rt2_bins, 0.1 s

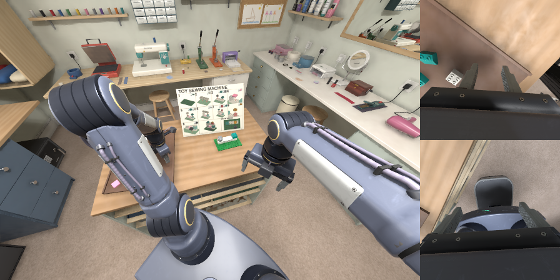R 307 29 262, 0 0 -100, 0 -100 0, 110. L 244 477 79, 0 -1 -100, -27 -96 0, 45. Base. Camera 36 46 691, 54 37 -75, 57 -82 0

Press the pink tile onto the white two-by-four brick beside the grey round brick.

0 128 128 128 128 128 128 0 112 137 128 128 128 133 150 128 128 128
